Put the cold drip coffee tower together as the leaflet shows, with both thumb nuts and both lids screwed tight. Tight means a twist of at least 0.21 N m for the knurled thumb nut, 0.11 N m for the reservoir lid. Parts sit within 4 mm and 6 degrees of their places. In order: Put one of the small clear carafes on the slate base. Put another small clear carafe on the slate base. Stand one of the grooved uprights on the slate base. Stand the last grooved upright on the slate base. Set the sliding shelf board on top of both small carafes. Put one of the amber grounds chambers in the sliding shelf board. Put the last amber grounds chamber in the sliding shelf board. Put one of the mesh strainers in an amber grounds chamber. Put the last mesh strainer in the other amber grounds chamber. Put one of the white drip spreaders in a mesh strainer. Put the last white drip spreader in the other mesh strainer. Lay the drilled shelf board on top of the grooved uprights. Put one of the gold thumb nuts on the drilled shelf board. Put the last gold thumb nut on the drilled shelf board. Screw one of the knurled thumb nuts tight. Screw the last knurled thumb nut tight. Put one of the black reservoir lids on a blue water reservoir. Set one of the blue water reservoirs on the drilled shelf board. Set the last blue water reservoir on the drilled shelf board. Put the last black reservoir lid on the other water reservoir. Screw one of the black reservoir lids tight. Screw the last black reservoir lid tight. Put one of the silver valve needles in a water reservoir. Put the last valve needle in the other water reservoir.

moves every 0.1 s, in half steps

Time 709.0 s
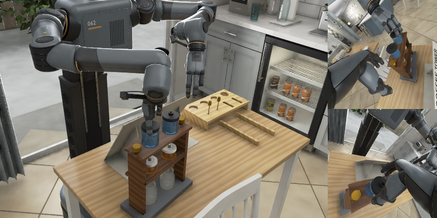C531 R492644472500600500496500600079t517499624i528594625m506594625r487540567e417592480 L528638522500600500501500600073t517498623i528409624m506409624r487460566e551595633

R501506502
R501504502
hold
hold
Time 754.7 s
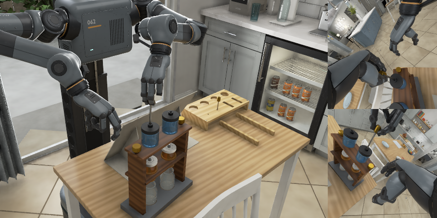C531 R457642456500600500591500459073t517502623i528591624m506592624r487540566e351578495 L493623473502600501521498598008t517465623i525440624m506441624r486457556e533601574

L500510500
L500510500
L501510502
L501510502
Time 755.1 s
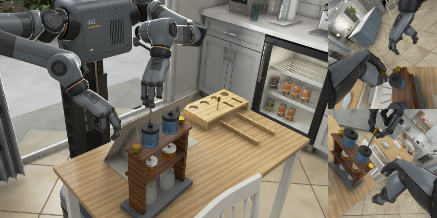C531 R457642456500600500591500459073t517502623i528591624m506592624r487540566e351578495 L493625473502600501521498598008t517465623i525440624m506441624r486457556e533602574

L500510500
L500510500
L501510502
L499510503
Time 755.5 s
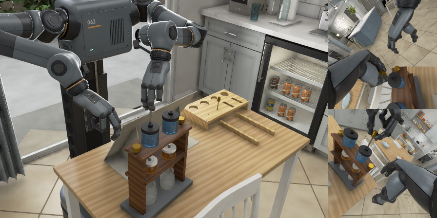C531 R457642456500600500591500459073t517502623i528591624m506592624r487540566e351578495 L493628473502600501521498598008t517465623i525440624m506441624r486457556e533603575

L498510501
L500510500
L500512500
L501512502
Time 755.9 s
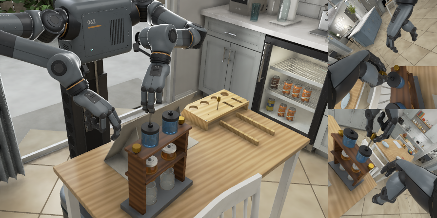C531 R457642456500600500591500459073t517502623i528591624m506592624r487540566e351578495 L493630473502600501521498598008t517465623i525440624m506441624r486457556e533605575

L499510503
L501510502
L501510502
L501510502
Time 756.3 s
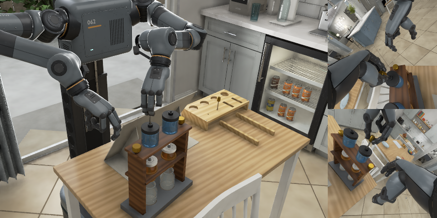C531 R457642456500600500591500459073t517502623i528591624m506592624r487540566e351578495 L493633473502600501521498598008t517465623i525440624m506441624r486457556e533606576

L500510500
L500510500
L500510500
L500510500
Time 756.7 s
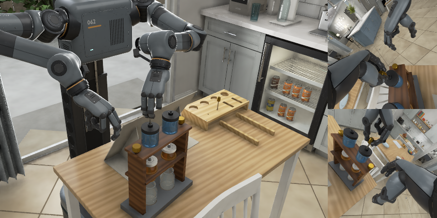C531 R457642456500600500591500459073t517502623i528591624m506592624r487540566e351578495 L493635473502600501521498598008t517465623i525440624m506441624r486457556e533607576

L500512500
L500512500
L500512500
L500510500
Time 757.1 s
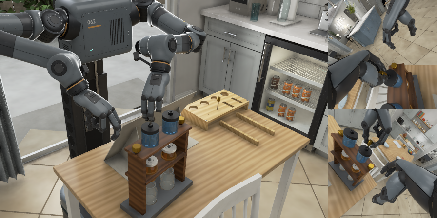C531 R457642456500600500591500459073t517502623i528591624m506592624r487540566e351578495 L493638473502600501521498598008t517465623i525440624m506441624r486457556e533608576

L500510500
L500510500
L500510500
L500510500
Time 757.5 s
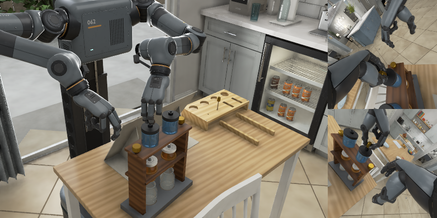C531 R457642456500600500591500459073t517502623i528591624m506592624r487540566e351578495 L493640473502600501521498598008t517465623i525440624m506441624r486457556e533610577

L500508500
L501508502
L501506502
L501506502
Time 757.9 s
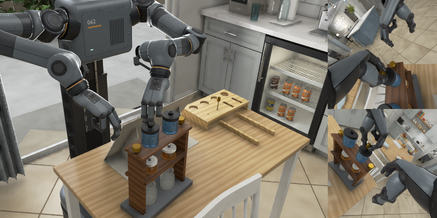C531 R457642456500600500591500459073t517502623i528591624m506592624r487540566e351578495 L493642473502600501521499598008t517465623i525440624m506441624r486457556e533611577

L501506502
hold
L501502502
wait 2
Lt501493498i500504499m500504499
Lt500501500i500501500m500501500
L500504500i500499500m500499500
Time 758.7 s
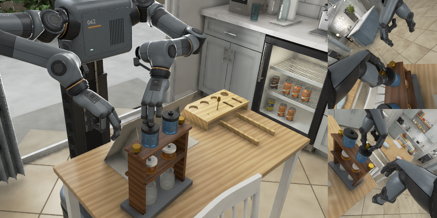C531 R457642456500600500591500459073t517502623i528591624m506592624r487540566e351578495 L493642473502600501521499598010t517466623i525439624m506440625r486457556e533611577

Lt500501500i500498500m500498500
Lt500502500i500498500m500497500
Lt500503500i500497500m500497500
Lt500509500i501491500m500491500r500501504
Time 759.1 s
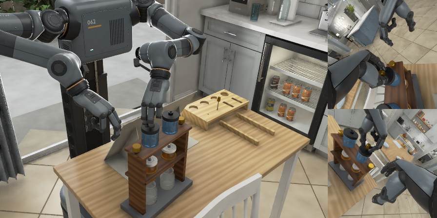C531 R457642456500600500591500459073t517502623i528591624m506592624r487540566e351578495 L493643473502600501521498598016t517469624i525436624m506436625r486457556e532611577

Lt500513500i501486500m500487500r500501505
Li501490500m500490500r500501505
Li500496500r500501506
Lr500501505
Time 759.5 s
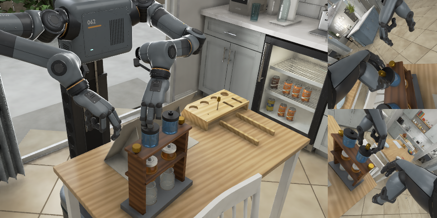C531 R457642456500600500591500459073t517502623i528591624m506592624r487540566e351578495 L493643473502600501521498598039t517481624i526424624m506425625r487459564e532611577

Lr500501504
L500494500
L500484500r500500501
L500472500
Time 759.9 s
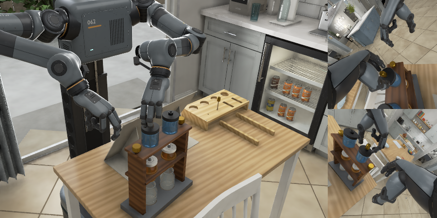C531 R457642456500600500591500459073t517502623i528591624m506592624r487540566e351578495 L493641473502600501521498598040t517481623i526425624m506425625r487460566e533610577

L501460502498500501500
L508456510499502503500e513478506
L521460529
L536472549501504502500
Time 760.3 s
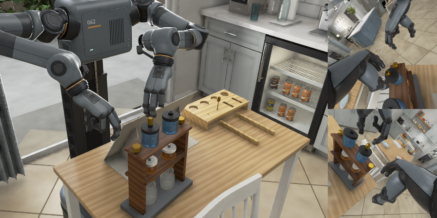C531 R457642456500600500591500459073t517502623i528591624m506592624r487540566e351578495 L496632477501600500523499597040t517481623i526425624m506425625r487460566e535607579

L550488563501508502500
L559498571500508500500
L562502574500508500500
L560502574502508499500
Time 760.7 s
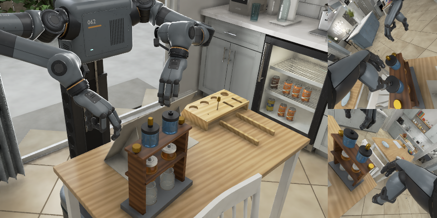C531 R457642456500600500591500459073t517502623i528591624m506592624r487540566e351578495 L508631492501600500528500596040t517481623i526425624m506425625r487460566e544609594

L558500575502508499500
L556500574503508501500
L556500574503508501500
L556502574502508499500e516488581
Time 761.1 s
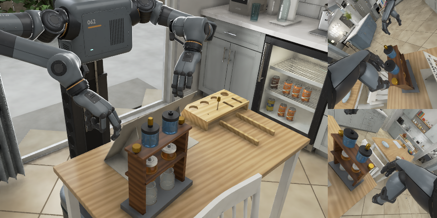C531 R457642456500600500591500459073t517502623i528591624m506592624r487540566e351578495 L520631508501600500534500594040t517481623i526425624m506425625r487460566e549609611

L558502575500508500500
L559498577501508502500
L558498575503508501500
L556498576502508499500
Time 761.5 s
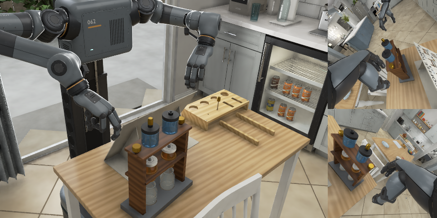C531 R457642456500600500591500459073t517502623i528591624m506592624r487540566e351578495 L532631524500600500539500592040t517481623i526425624m506425625r487460566e550606629

L556500576502508499500
L557500578502508499500
L557500578501508502500
L557500578501508502500
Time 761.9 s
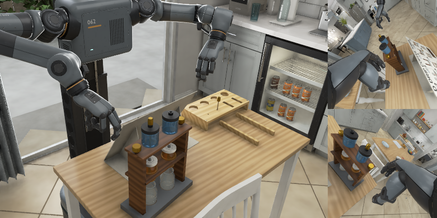C531 R457642456500600500591500459073t517502623i528591624m506592624r487540566e351578495 L544631540500600500544500590040t517481623i526425624m506425625r487460566e548601646

L559502579502508499500
L558504579502506499500e476464559
L552506577503506501500
L549512578503506501500
